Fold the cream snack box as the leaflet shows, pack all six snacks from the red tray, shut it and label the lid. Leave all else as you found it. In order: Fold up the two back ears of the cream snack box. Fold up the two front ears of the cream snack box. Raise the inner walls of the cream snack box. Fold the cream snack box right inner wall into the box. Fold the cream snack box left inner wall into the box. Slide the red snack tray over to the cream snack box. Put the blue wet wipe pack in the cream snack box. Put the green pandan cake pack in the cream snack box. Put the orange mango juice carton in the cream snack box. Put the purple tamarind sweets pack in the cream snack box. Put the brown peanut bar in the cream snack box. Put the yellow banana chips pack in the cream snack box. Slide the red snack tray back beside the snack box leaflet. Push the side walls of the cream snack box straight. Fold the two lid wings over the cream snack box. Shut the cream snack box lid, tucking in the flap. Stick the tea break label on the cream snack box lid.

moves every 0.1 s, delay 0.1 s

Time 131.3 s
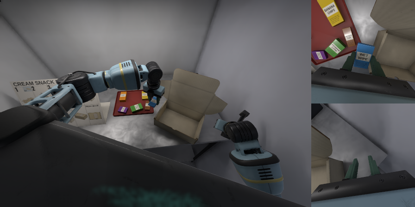C550 R595632316530581550586500449030e593617219 L507622351500600500587500450044e437565325 E518550

L558501469e548504498
L556500470500501499500e549503494
L555501470e550502490
L555501471e551500487
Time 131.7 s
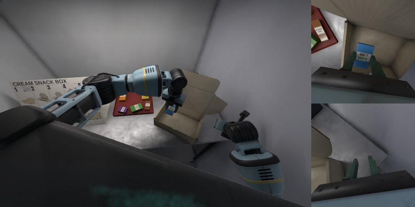C550 R595631316530581550586500449030e593617219 L531622337500600500586500449044e458566322 E518550

L554502471
L542512477
L525528486
L510542495
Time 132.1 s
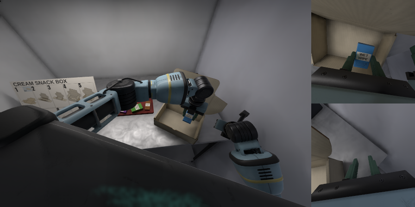C550 R595632316530581550586500449030e592617219 L551626326500600500586500449044e475569315 E518550

L502548499
L499543500
L500533500500501500514
L500519500500501500509
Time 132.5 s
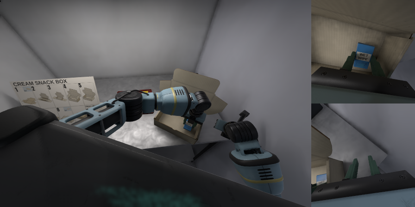C550 R595632316530581550586500449030e593617219 L552645325500600500586500449044e478577310 E518550

L500508500
hold
L500499500
L500483500e496490508
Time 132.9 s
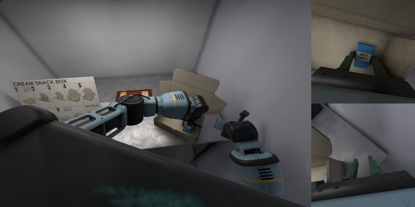C550 R595632316530581550586500449030e593617219 L553648325500600500585500448053e479578309 E518550

L500460500e493480514
L498447501e491475516
L495446502500499500500
L482460509500497500500
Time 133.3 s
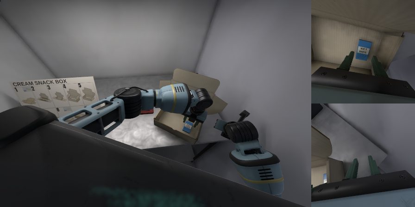C550 R595631316530581551586500449030e593617219 L552631325500600500586500448053e475569315 E518550

L466475517500494500500
L451489525499492501500
L442496529499491501500e447498515
L439500530500490500500e444498511
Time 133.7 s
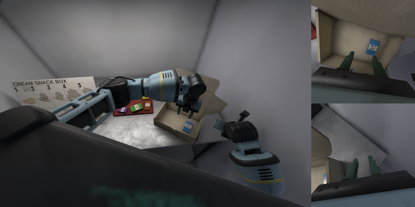C550 R595632316530581550586500449030e593617218 L536621333500600500590500456053e457566323 E518550

L440500530500490500500e445498507
L439500532499490500500
L435501534499489500500
L435500533500487500500
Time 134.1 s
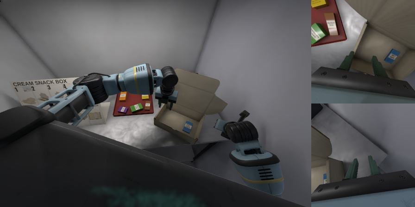C550 R595632316530581550586500449030e592617218 L510621347501600500596499471053e433566325 E518550

L437502529500485501540
L444505523500481501540e462496492
L452508518500476500540e467497491
L454513514500471500540
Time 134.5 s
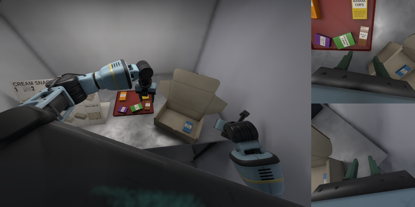C550 R595632316530581551586500449030e593617219 L485623360500600500600500496075e415565322 E518550

L452519512500467501527
L465515509500475500500
L485507504500489500500
L498501501
